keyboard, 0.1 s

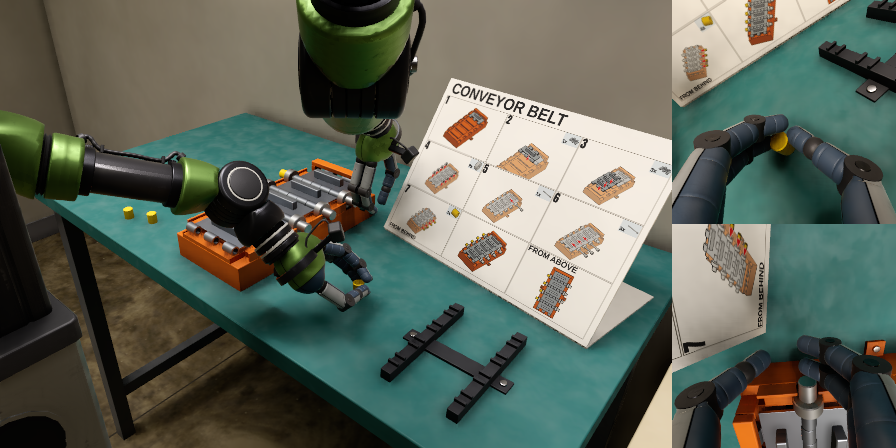R 72 470 906, -1 100 1, -67 0 -75, 24, tips 0 -21 146, 12 20 146, -12 20 147. L 37 499 689, 74 58 35, 12 39 -91, 4, tips 0 11 144, 12 -5 143, -12 -16 147. Base. Camera 1379, 0 50 87, 100 0 0

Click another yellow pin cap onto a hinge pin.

R> a6 s9 i1 L> a10 r10 w10 k6 q2 l1 x4
